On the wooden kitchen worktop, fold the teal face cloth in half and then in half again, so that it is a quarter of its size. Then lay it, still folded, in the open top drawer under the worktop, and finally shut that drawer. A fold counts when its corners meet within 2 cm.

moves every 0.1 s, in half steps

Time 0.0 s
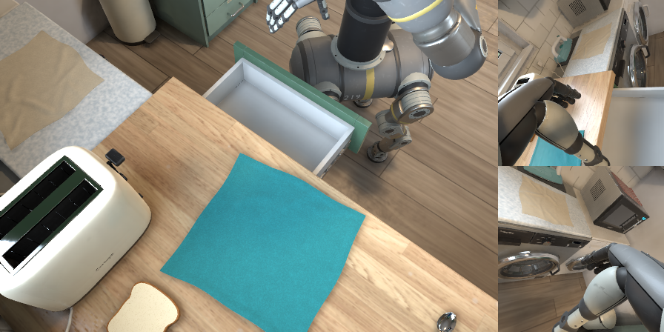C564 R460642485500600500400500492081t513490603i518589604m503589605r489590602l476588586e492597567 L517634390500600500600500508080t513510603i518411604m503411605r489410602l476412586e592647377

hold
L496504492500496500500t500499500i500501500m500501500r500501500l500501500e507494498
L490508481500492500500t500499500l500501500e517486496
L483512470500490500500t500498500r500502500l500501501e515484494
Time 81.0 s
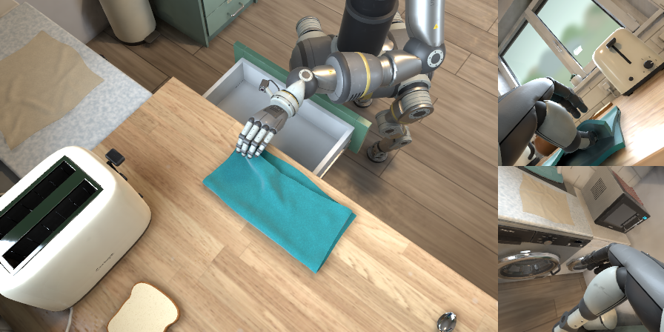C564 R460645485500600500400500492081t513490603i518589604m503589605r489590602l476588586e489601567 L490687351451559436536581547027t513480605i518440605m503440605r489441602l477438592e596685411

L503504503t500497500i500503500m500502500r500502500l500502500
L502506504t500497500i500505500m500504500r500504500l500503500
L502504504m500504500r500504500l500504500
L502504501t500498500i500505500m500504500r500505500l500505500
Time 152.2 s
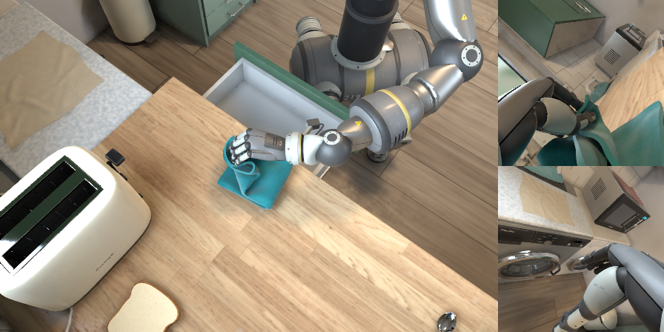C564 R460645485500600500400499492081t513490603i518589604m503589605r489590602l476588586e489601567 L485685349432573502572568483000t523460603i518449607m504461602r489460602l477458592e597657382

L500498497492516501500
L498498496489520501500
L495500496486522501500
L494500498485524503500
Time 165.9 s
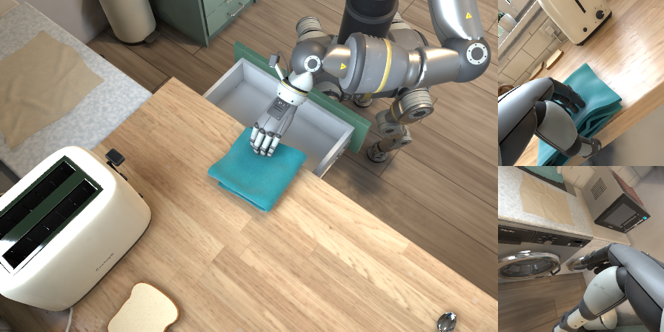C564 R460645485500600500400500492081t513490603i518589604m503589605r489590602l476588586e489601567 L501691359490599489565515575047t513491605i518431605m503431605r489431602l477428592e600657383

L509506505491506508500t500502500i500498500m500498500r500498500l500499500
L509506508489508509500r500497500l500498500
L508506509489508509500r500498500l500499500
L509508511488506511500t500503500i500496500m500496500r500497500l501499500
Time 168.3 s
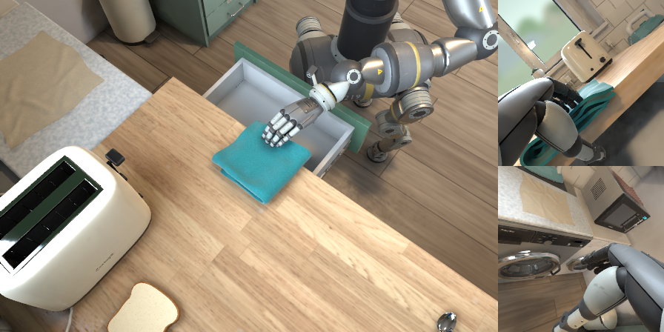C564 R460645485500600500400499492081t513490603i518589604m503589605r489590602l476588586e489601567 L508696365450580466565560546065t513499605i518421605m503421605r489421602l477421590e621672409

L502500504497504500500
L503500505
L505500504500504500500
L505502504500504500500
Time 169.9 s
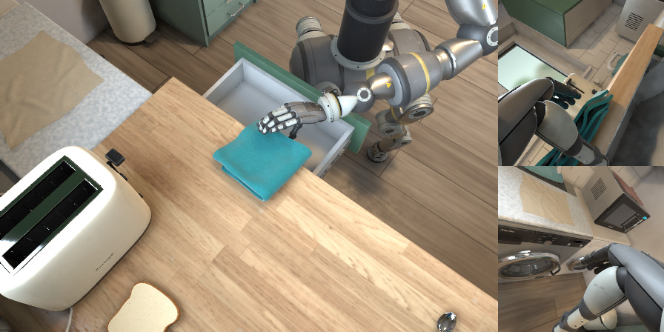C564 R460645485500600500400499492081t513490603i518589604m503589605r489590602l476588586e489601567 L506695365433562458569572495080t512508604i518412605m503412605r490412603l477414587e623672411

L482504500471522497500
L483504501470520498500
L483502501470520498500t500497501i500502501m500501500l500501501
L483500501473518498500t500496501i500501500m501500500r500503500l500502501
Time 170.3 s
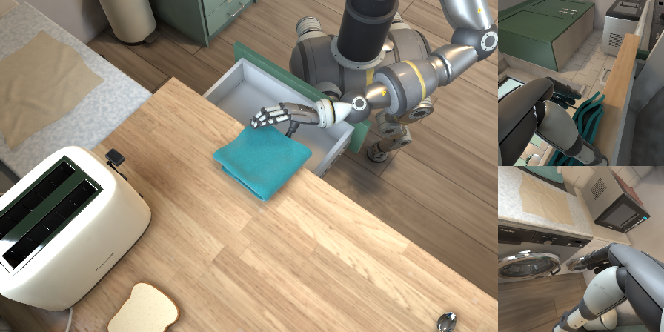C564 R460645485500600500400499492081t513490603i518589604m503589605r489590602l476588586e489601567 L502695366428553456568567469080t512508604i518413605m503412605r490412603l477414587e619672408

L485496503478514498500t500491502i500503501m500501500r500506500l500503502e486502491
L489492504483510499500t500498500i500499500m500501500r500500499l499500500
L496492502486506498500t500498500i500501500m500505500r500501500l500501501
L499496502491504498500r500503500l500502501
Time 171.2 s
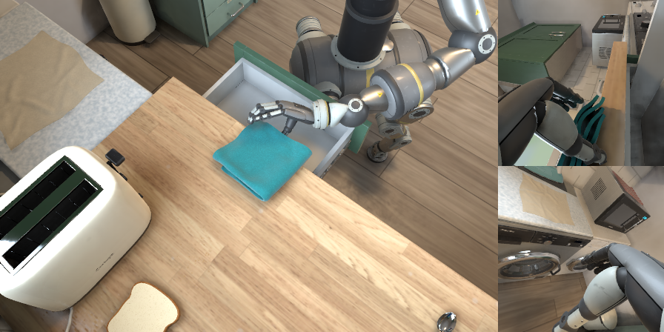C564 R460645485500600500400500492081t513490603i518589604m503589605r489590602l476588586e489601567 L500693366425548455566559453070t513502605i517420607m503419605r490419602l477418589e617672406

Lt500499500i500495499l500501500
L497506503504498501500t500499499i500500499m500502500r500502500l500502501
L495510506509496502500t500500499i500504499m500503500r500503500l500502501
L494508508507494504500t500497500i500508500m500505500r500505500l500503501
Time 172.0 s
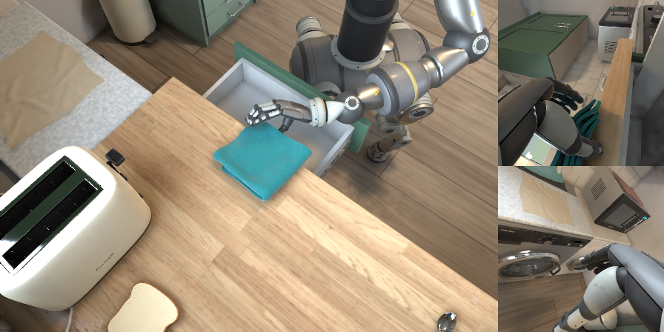C564 R460645485500600500400499492081t513490603i518589604m503589605r489590602l476588586e489601567 L499694367426549454566565462057t513493605i518422606m503425605r490426602l477425592e616675409

L507492495500494500500t500495499i500508499m500506500r500506500l500507500
L505496494t500491500i500509500m500508500r500509500
L504498495t500491500i500510500m500509500r500510500l500505500
L505502497t500490500i500511500m500511500r500511500l500505500
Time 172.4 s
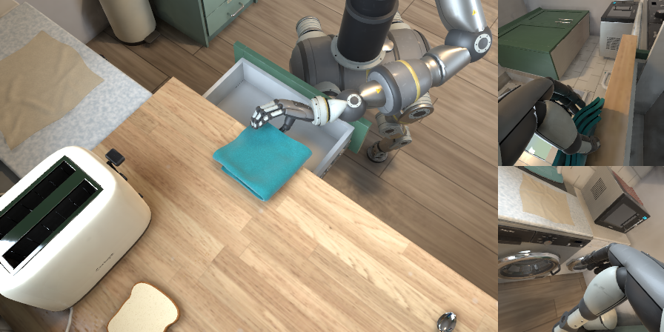C564 R460645485500600500400499492081t513490603i518589604m503589605r489590602l476588586e489601567 L500693366427549452567565464040t513486605i518433606m503434605r490435602l477433592e617675410

L507502498t500491500i500511500m500511500r500505500l500506500
L508504496i500506500m500505500r500505500l500505500
L507504495t500496500i500506500m500505500r500505500l500506500
L505504497t500495500i500507500m500506500l500508500
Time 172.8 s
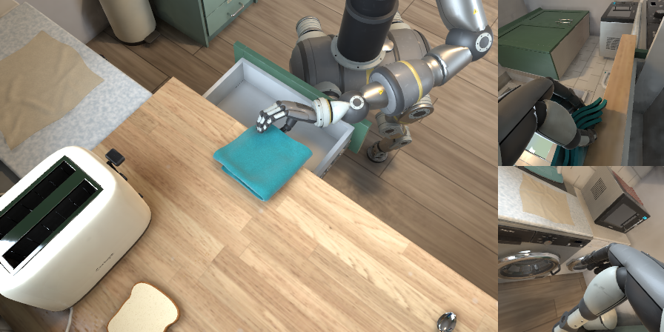C564 R460645485500600500400499492081t513490603i518589604m503589605r489590602l476588586e489601567 L501693366427549452567565463022t513478605i518443606m503443606r490443602l477440592e618675410

L505504497t500495500r500505500l500505500
L505504497t500494500i500507500m500506500r500505500l500505500
L505504497t500494499i500508499m500506499r500505500l500505500
L503502497t500493499i500508499m500506499r500505500l500505500
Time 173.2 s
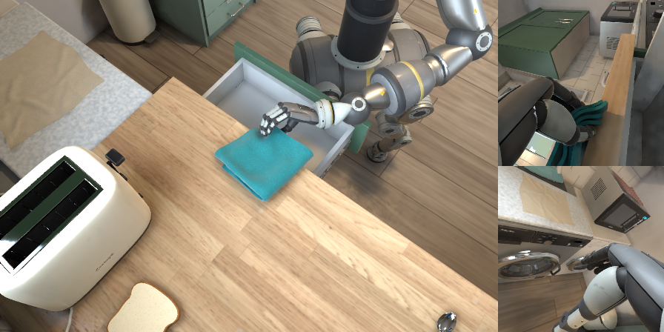C564 R460645485500600500400499492081t513490603i518589604m503589605r489590602l476588586e489601567 L502694365427548452567565463011t513473605i518449606m503450606r490449602l477447592e618675411

Lt500493499i500509499m500506499r500505500l500505500
Lt500498499i500504499m500506499r500505500l500505500
Li500503498m500507499r500505500l500505500
Lm500508499r500506500l500505500
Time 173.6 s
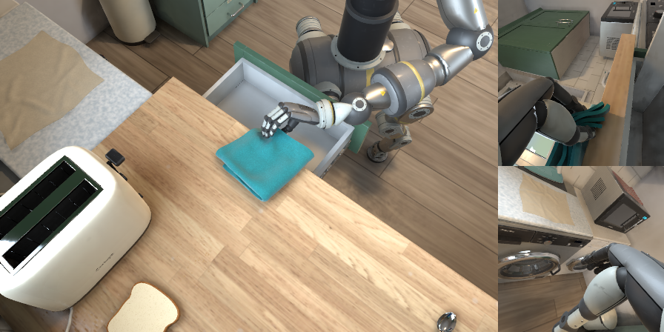C564 R460645485499600500400499492081t513490603i518589604m503589605r489590602l476588586e489601567 L503694365427548452567565463009t512475605i518452607m503453606r490455603l477453592e618675411

Lm500508499r500506500l500505500
Li499505499m500503498r500505499l500505500
Lt500489497i499508498m501504497l500504500
Lt501483495i499511497m501505496
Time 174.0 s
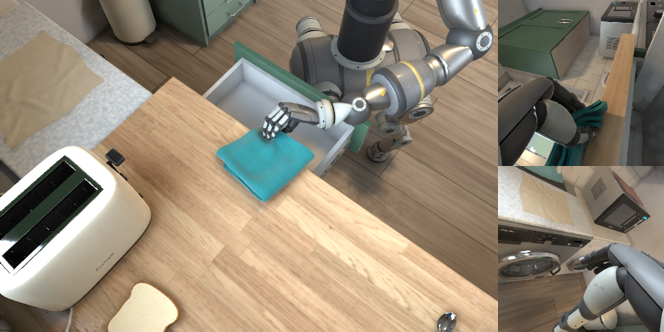C564 R460645485500600500400499492081t513490603i518589604m503589605r489590602l476588586e489601567 L503694365427548452567565463009t513475605i518452606m503455607r490460602l477458592e618675411

Lt502481494i499511496m501506497
hold
L501498498506498502500i499511496m501507497
L500494497509496505500t502482494
L497490497512494507500
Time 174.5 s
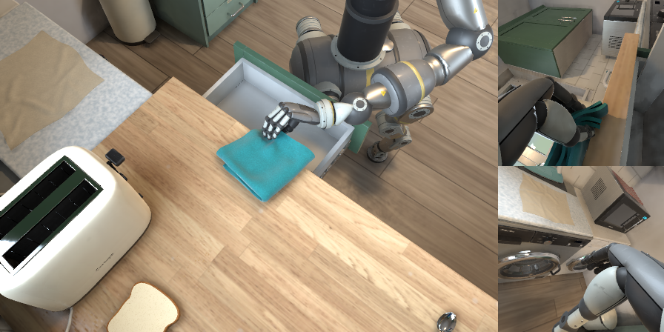C564 R460645485500600500400500492081t513490603i518589604m503589605r489590602l476588586e489601567 L503693365426549453566567466006t512473605i517454606m503455606r489460602l477460592e618675412

L497486497514494509500
L500482497514492509500
L501482498515492507500
L501482498515492510500
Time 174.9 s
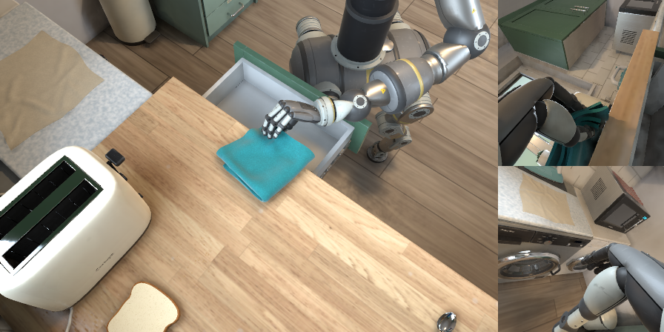C564 R460645485500600500400499492081t513490603i518589604m503589605r489590602l476588586e489601567 L502690364426549454563574477006t512473605i517454606m504455607r489460602l477460592e618677413

L501484496517492511500
L501482496518492513500
L501482496518492513500
L501482496520492514500
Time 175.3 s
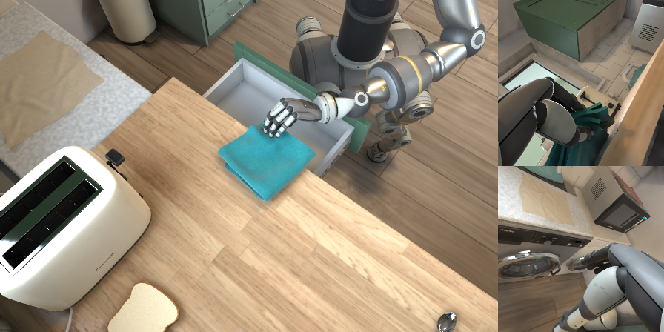C564 R460645485499600500400499492081t513490603i518589604m503589605r489590602l476588586e489601567 L503686363424548456557581491006t511473605i517454606m504455607r489460602l477460592e617679417

L501480496521492515500
L501480493521492515500
L501480490520492517500
L502480488521492518500
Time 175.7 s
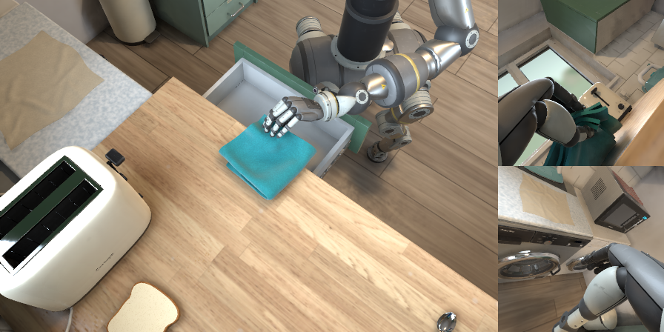C564 R460645485499600500400499492081t513490603i518589604m503589605r489590602l476588586e489601567 L503682362421546459548587507006t511473605i517454606m504455607r489460602l477460592e615682420

L502480488524492518500
L502480488524490518500
L502480488521490515500
L501486493512494510500
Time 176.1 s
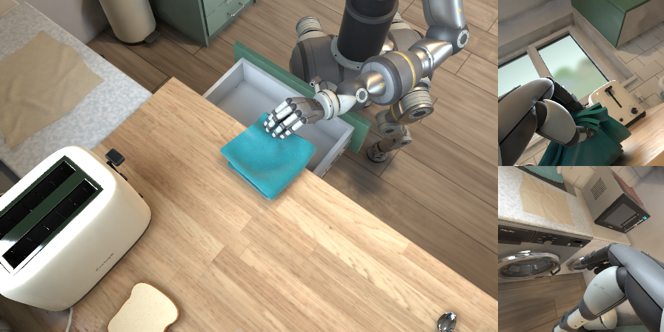C564 R460645485500600500400499492081t513490603i518589604m503589605r489590602l476588586e489601567 L503678359419543461536590525006t511473605i517454606m504454607r489460602l477460592e612685424

L500494497
hold
hold
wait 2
L500490494510498506500
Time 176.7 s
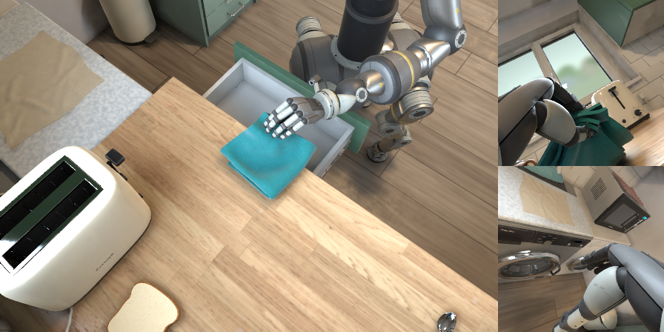C564 R460645485500600500400499492081t513490603i518589604m503589605r489590602l476588586e489601567 L503677359418542461534590527006t511473605i517454606m504454607r489460602l477460592e612685424

L500480487521494515500
L500476484523494519500
L499476483523496519500
L499476483525498521500m500508496
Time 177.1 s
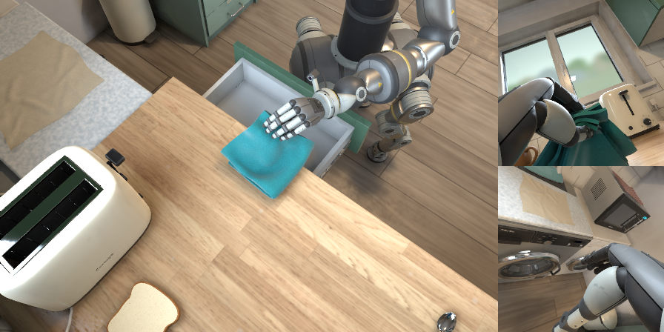C564 R460645485500600500400500492081t513490603i518589604m503589605r489590602l476588586e489601567 L503672356414538465522588542006t510473605i517454606m504454607r489460602l477460592e608687425

L499476483525498521500
L497476482523498519500
L497476482522500521500
L497476479522500521500
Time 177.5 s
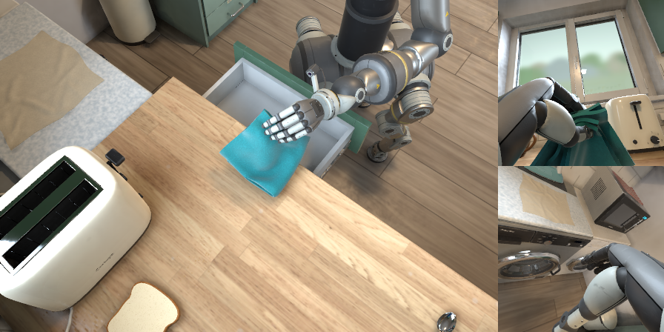C564 R460645485500600500400499492081t513490603i518589604m503589605r489590602l476588586e489601567 L502667353410531470510583555006t510473605i517455606m503454607r489460602l477460592e604689425

L496476476521500518500
L494474476520500517500
L494474476519500518500
L495474475519500518500
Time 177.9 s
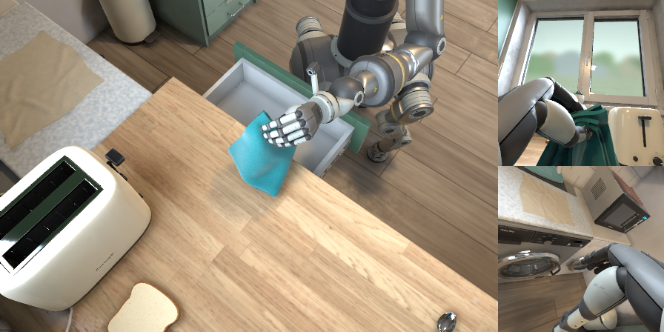C564 R460645485499600500400499492081t513490603i518589604m503589605r489590602l476588586e489601567 L501661348406522475498573569006t509473605i517455606m503454607r489460602l477460592e600689422

L495472475518500515500
L496468473518500513500
L495466472518502510500
L490466468517504504500
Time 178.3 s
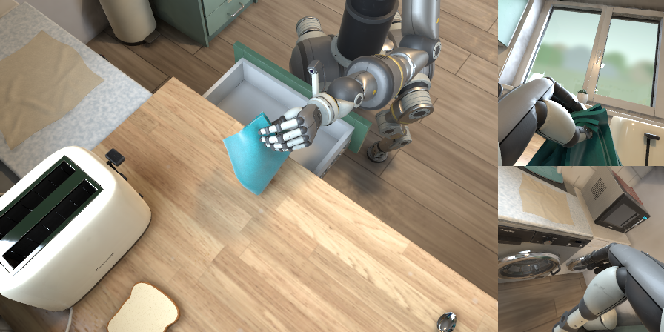C564 R460645485500600500400499492081t513490603i518589604m503589605r489590602l476588586e489601567 L500655343404516477493564577006t509473605i517455606m503454607r489460602l477460592e596688417

L488464464516504500500
L489464460514504499500i499510496
L491466458514502499500
L491468461511502499500e504462446
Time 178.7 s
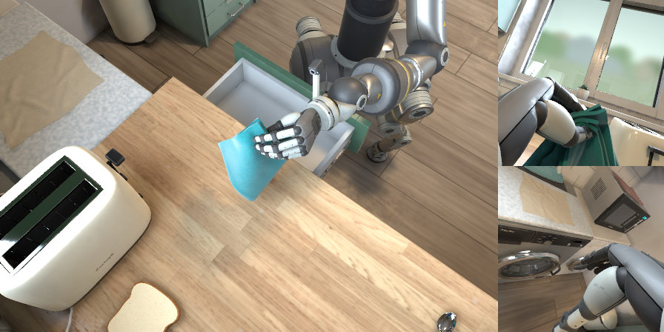C564 R460645485499600500400499492081t513490603i518589604m503589605r489590602l476588586e489601567 L497647334403518483495553584006t509473605i517455606m503454607r489460602l477460592e596682406

L490472468510502501500t505481494e504464451
L494484482506502500500e502478473
L498496493e498494493
Le498500499
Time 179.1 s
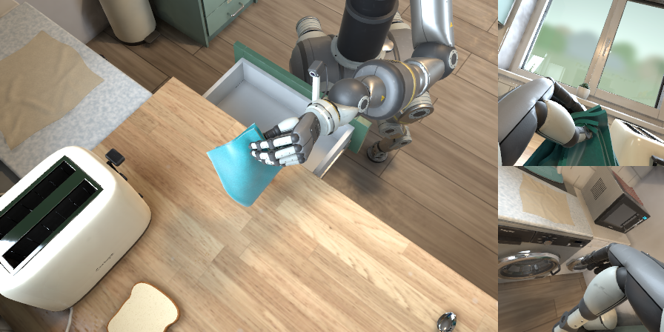C564 R460645485499600500400499492081t513490603i518589604m503589605r489590602l476588586e489601567 L496643329403519485496550587006t508474605i517455606m503455607r489460603l477460592e596676399

hold
hold
hold
hold
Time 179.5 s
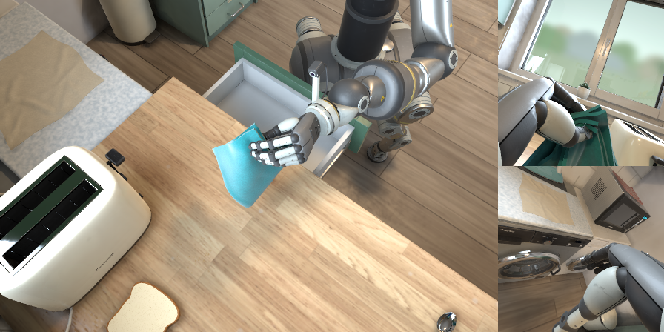C564 R460645485500600500400499492081t513490603i518589604m503589605r489590602l476588586e489601567 L496643329403519485496550587006t508474605i517455606m503455607r489460603l477460592e596677399

hold
L500500500
hold
hold
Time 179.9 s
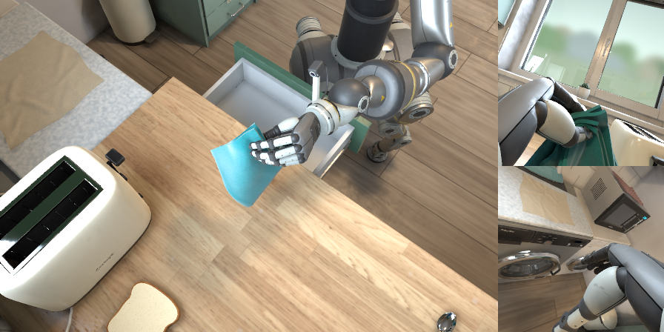C564 R460645485500600500400499492081t513490603i518589604m503589605r489590602l476588586e489601567 L496643329403519485496550587006t508474605i517455606m503455607r489460603l477460592e596677399

hold
hold
hold
hold
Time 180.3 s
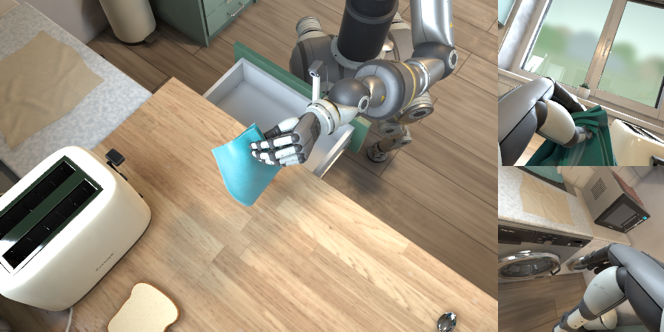C564 R460645485500600500400500492081t513490603i518589604m503589605r489590602l476588586e489601567 L496643329403519485496550587006t508474605i517455606m503455607r489460603l477460592e596677399

hold
hold
hold
hold
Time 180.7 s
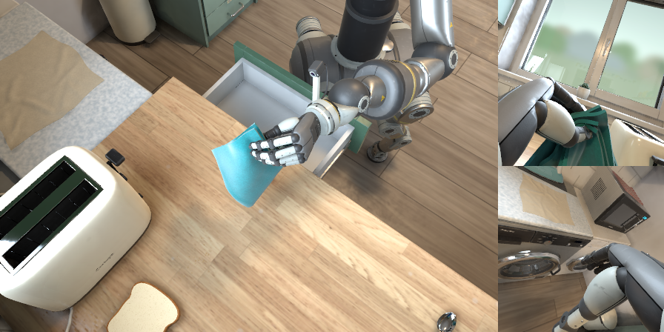C564 R460645485500600500400500492081t513490603i518589604m503589605r489590602l476588586e489601567 L496643329403519485496550587006t508474605i517455606m503455607r489460603l477460592e596677399

hold
hold
hold
hold
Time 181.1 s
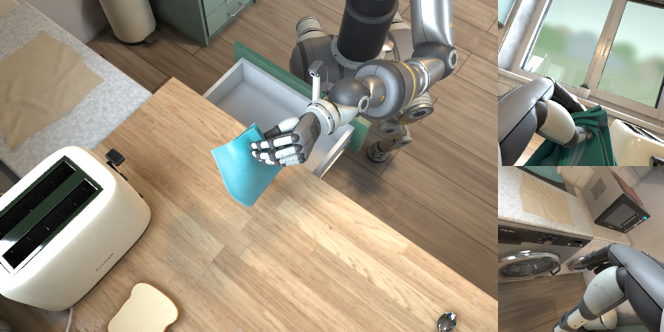C564 R460645485500600500400499492081t513490603i518589604m503589605r489590602l476588586e489601567 L496643329403519485496550587006t509474605i517455606m503455607r489460603l477460592e596677399

hold
L500508500
L500516497502500501500
L501520498
L503520500
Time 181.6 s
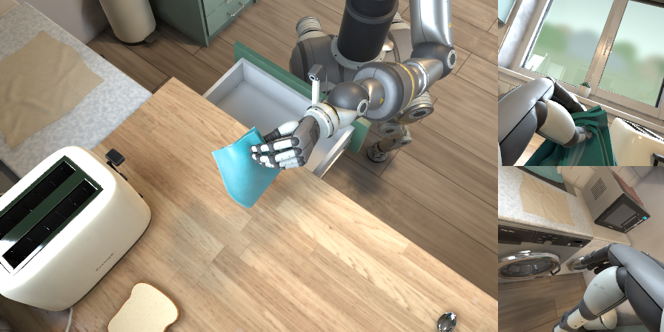C564 R460645485500600500400500492081t513490603i518589604m503589605r489590602l476588586e489601567 L496646329403519485496549587006t508474605i517455606m503455607r489460603l477460592e596677400

L503524500500498500500
L501526498
L502526501500498500500
L502524504
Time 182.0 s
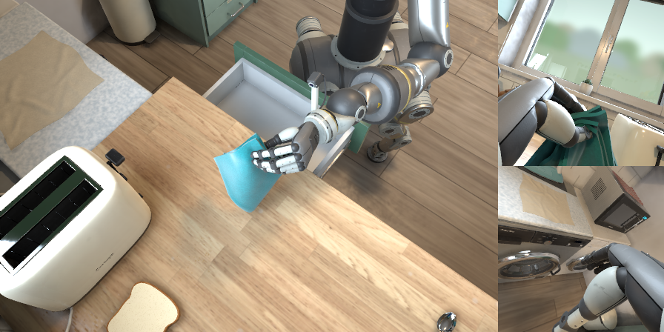C564 R460645485500600500400500492081t513490603i518589604m503589605r489590602l476588586e489601567 L496651329403519484495549587006t508474605i517455606m503455607r489460603l477460592e596680403

L501526508
L499526510497500500500
L500526516
L500528518497500500500
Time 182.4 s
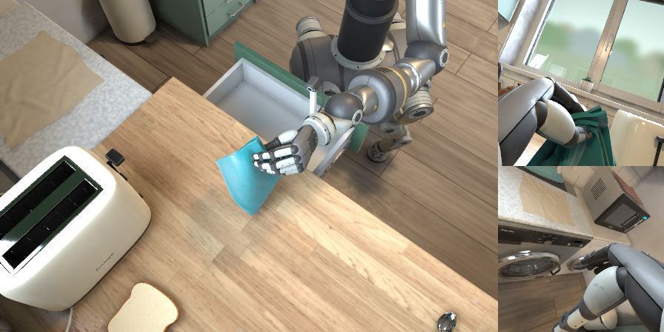C564 R460645485500600500400500492081t513490603i518589604m503589605r489590602l476588586e489601567 L497657331403519483495551586006t509474605i517455606m503455607r489460603l477460592e596683407

L500528521497500500500
L501530524497500500500
L502528525496500499500
L504528524493502496500
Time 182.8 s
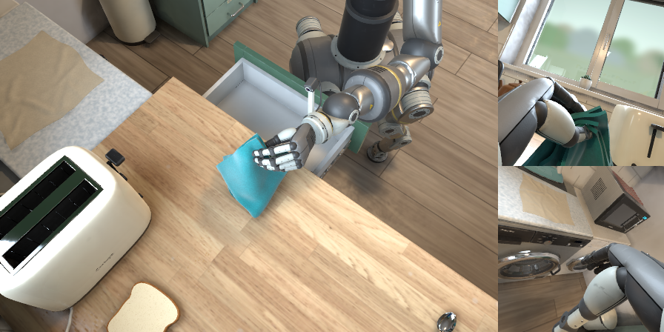C564 R460645485500600500400500492081t513490603i518589604m503589605r489590602l476588586e489601567 L497663336403518483495553585006t509474605i517455606m503455607r489460603l477460592e596686413

L504528524488504493500
L502530525485506490500
L502530528482506487500
L503530531480506486500
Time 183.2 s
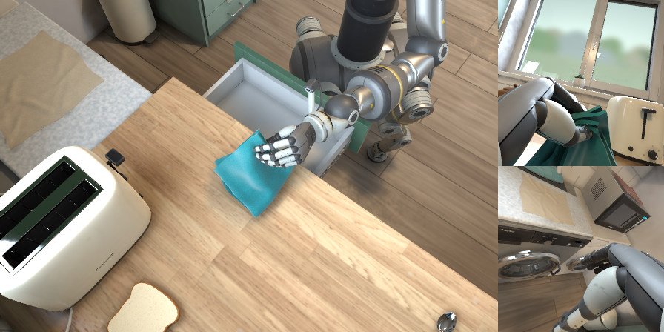C564 R460645485500600500400500492081t513490603i518589604m503589605r489590602l476588586e489601567 L497669342404523484502562578006t509474605i517455606m503455607r489460603l477460592e600686415

L503528531482506485500
L501524527485506487500
L500516516491504492500
hold
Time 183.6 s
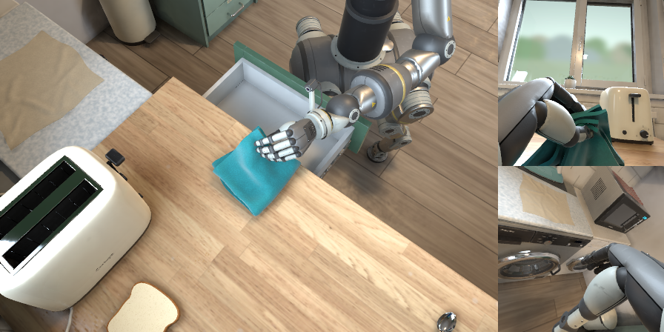C564 R460645485500600500400499492081t513490603i518589604m503589605r489590602l476588586e489601567 L498675347406530484510570571006t510474605i517455606m503455607r489460602l477460592e604686417

hold
hold
L500500503493502499500
L500502506487502497500
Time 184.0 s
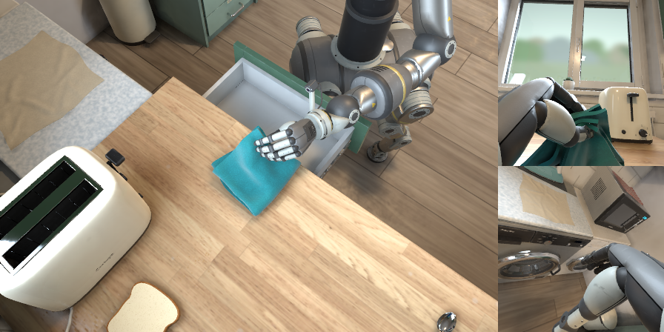C564 R460645485500600500400499492081t513490603i518589604m503589605r489590602l476588586e489601567 L498675348406530484512572568006t510474605i517455606m503455607r489460602l477460592e604685416

L499506507483502496500
L498506509481502495500
L497506510478502495500
L498506512478504495500
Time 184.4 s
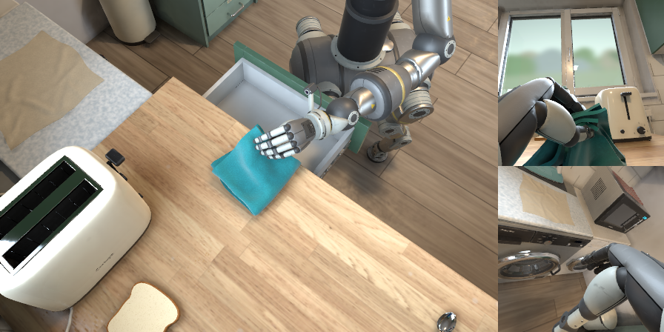C564 R460645485500600500400499492081t513490603i518589604m503589605r489590602l476588586e489601567 L497676350407531481515581557006t511474605i517455606m503455607r489460602l477460592e604686417

L498506514475504495500
L500506516474504494500
L499510517472504492500
L499512517472504492500
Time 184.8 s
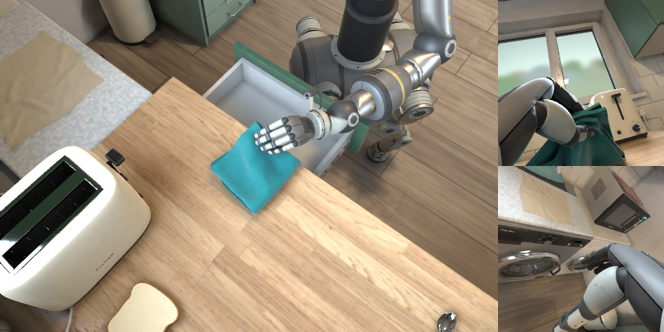C564 R460645485500600500400499492081t513490603i518589604m503589605r489590602l476588586e489601567 L497678353408531478521590539006t512473605i517455606m503455607r489460602l477460592e604686417

L497512519471506491500
L499510520471506488500
L500508518470506486500
L502508520470506486500
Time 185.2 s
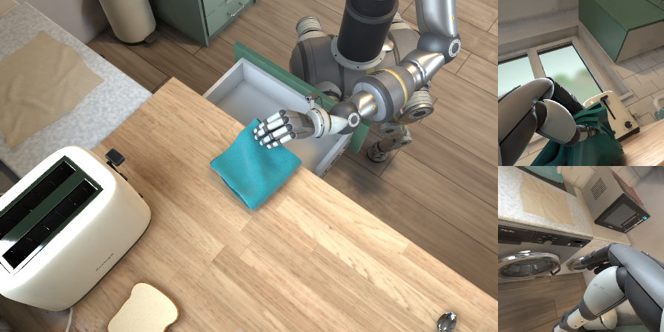C564 R460645485500600500400499492081t513490603i518589604m503589605r489590602l476588586e489601567 L497680357410534475531594518006t513473605i517455606m503455606r489461602l477460592e606685416

L500510521472504487500
L499512523472504487500
L499514523476506485500
L499516520480506483500
